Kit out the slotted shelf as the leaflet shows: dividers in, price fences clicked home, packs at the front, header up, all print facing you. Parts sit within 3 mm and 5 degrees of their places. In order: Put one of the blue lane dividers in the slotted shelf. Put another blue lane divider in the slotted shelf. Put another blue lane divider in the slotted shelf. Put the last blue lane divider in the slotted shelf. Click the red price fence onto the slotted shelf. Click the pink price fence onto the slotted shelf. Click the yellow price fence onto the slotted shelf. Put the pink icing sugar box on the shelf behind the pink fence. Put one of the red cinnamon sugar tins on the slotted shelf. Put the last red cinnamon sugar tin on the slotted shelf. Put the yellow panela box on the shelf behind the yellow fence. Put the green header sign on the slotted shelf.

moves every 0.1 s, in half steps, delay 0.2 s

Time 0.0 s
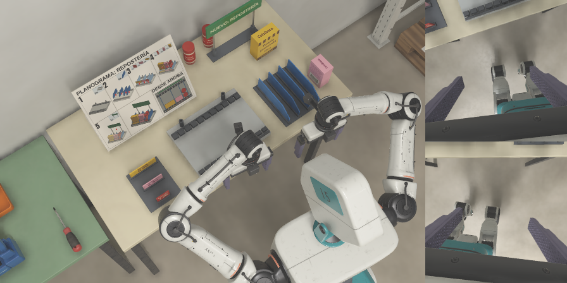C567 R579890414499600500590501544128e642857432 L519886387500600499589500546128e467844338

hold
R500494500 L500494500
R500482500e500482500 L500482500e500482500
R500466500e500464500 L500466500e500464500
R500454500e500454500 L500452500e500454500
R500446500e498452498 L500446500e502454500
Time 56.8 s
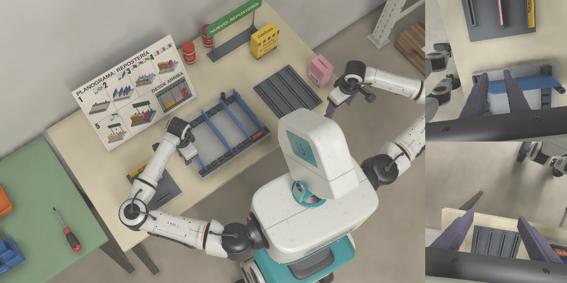C567 R604916458501600500420501440085e676858434 L464931418501600501441500581030e435868351

L410536462
L419540465
L429542468
L450532476
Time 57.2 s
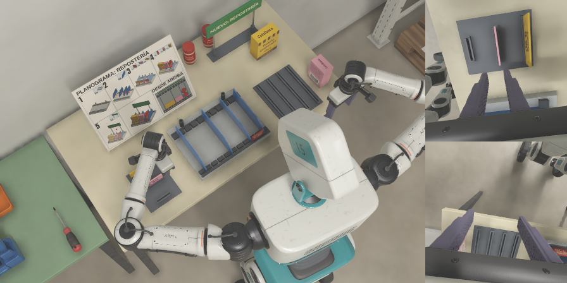C567 R604916458501600500420501440085e676858434 L444938409501600501441500581030e433869337

L471520487
L487510493
hold
hold
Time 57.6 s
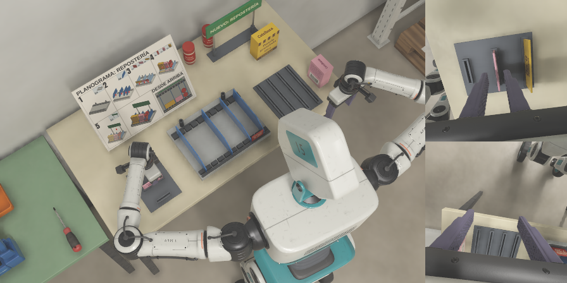C567 R604916458501600500420501440085e676858434 L434944405501600500441500581030e432871330

hold
L500510502
L500522502
L500534500e500504504
L500540500e501504506
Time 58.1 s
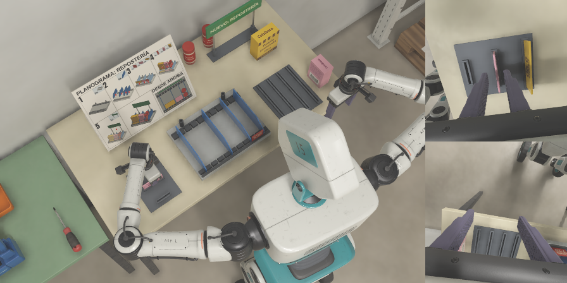C567 R604916458501600500420501440085e676858434 L434945405501600501441500581030e433871330

L498536500
L498526500
L500514500
hold
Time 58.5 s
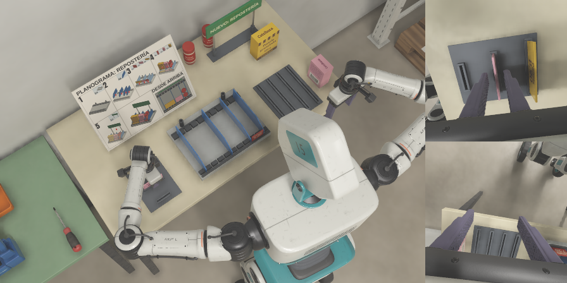C567 R604916458501600500420501440085e676858434 L434953405501600500441500581030e433872331

hold
L500500500500500500470
hold
hold
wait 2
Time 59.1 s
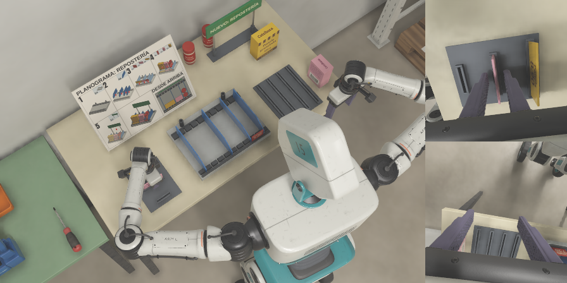C567 R604916458501600500420501440085e676858434 L434955405501600500441500581030e433873331

hold
L500498500
L500486502
L504472502
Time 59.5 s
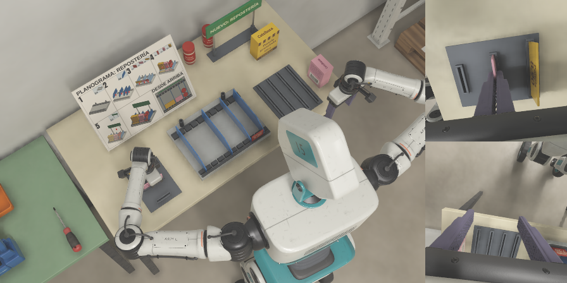C567 R604916458501600500420501440085e676858434 L434955405501600500441500581003e433873331

L516464497500500502500
L534464493498500502500
L561470489496500502500
L585476485496500502500
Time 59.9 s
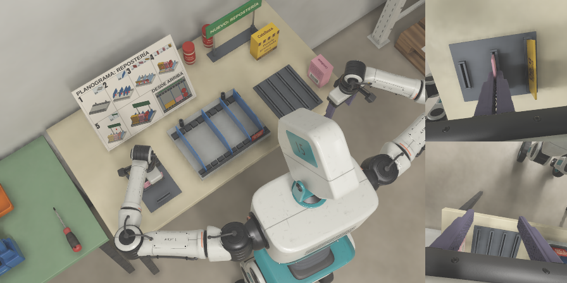C567 R604916458501600500420501440085e676858434 L436950405500600501441500581003e433872331

L597480483
L599482485498500502500
L604484495496500502500
L607486505496500502500e508502568
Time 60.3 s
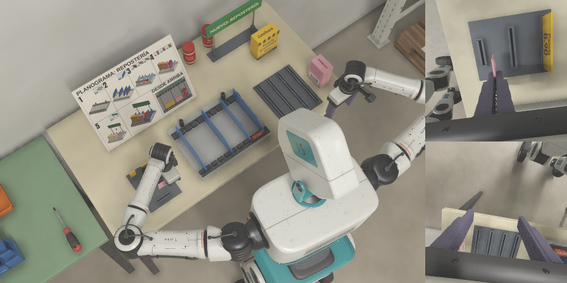C567 R604916458501600500420501440085e676858434 L452944402498600499441499581003e433871331

L606484515496500502500e513500583
L602482523496500502500e522502596
L597480534496500502500e533502605
L592480546498500502500
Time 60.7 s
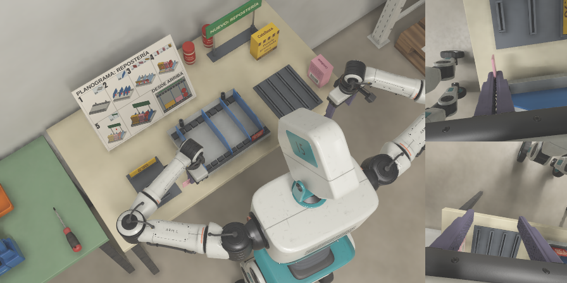C567 R604916458501600500420501440085e676858434 L475940403495600497441499581003e434871345

L587482555498500502500
L582482563498500502500
L574484570498500502500
L569486574498500502500
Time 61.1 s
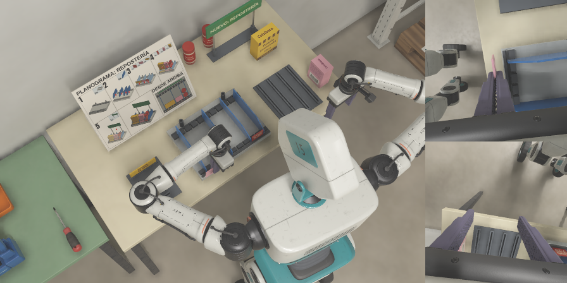C567 R604916458501600500420501440085e676858434 L495936412492600495441500581003e443871368

L563490579500500502500
L557496577500502502500
L543508558500502502500
L529520538
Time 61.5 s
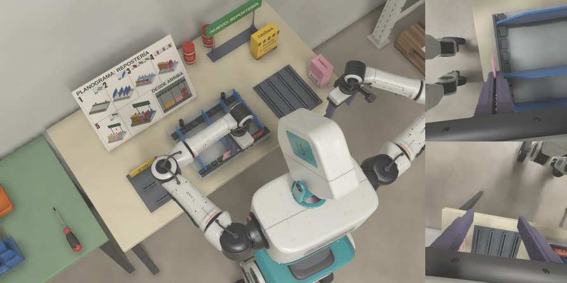C567 R604916458501600500420501440085e676858434 L511933428490599492441501581003e459870387

L514528519502500502500
L505528506
L500518500
hold
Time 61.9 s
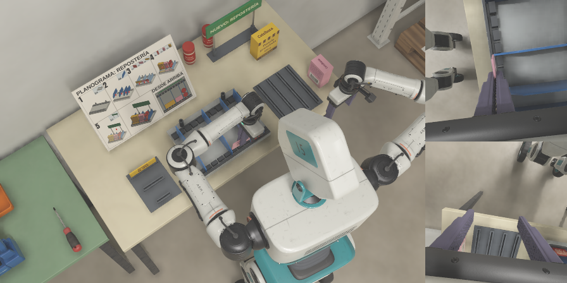C567 R604916458501600500420501440085e676858434 L518936437489599491441500581003e469871395

hold
hold
L505500506502500496500
L511502507503500494500
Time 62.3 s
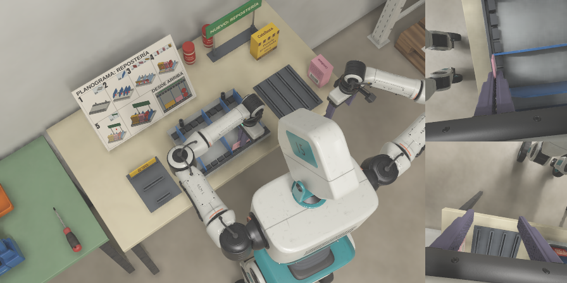C567 R604916458501600500420501440085e676858434 L518939437489599492441500581003e469872394

L507506505509500487500
L500512500513500483500
L500522500511500485500
L500530500505500492500
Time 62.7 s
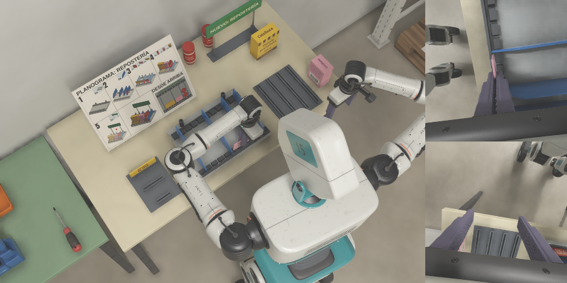C567 R604916458501600500420501440085e676858434 L519940438495600496441500581003e467873393

L500522500502500496500
hold
L502500500
hold
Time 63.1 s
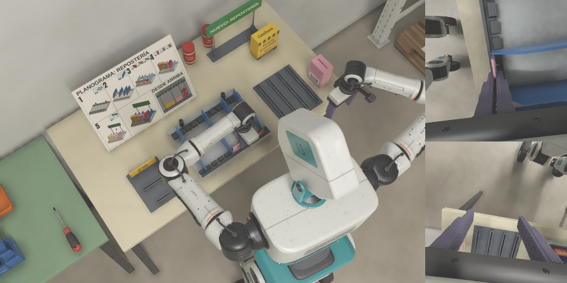C567 R604916458501600500420501440085e676858434 L518944438501600500441500581003e462877389

hold
L500504500
L500508498
L500514498
L500518500
